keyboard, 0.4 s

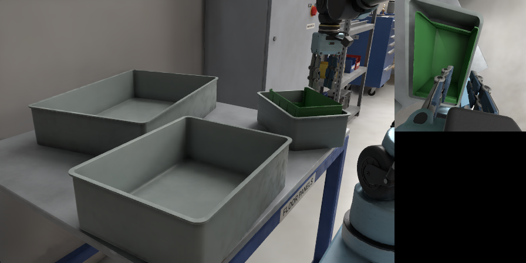R 414 272 1171, -1 100 0, 98 1 20, 42. Camera 448, 0 36 93, 100 0 0

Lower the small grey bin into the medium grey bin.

> d12 f2 w1 j1
